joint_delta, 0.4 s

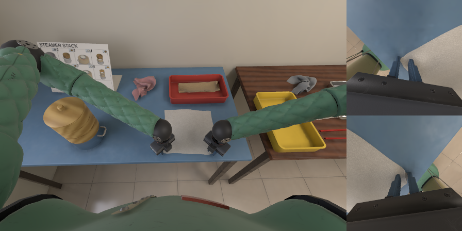R joints 78 50 -126 133 50 -65 -39, 426 -196 13, 0 1 -100, -72 -70 0, 20. L joints 81 29 -126 128 55 -65 -25, 430 47 13, 0 0 -100, 70 -72 0, 22. Torso joints 805. Base. Head 0 55. Camera 134 -2 753, 57 0 -82, 0 -100 0

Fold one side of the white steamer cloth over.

R500492503495505496502490 L499495502494505501497487 B500500500
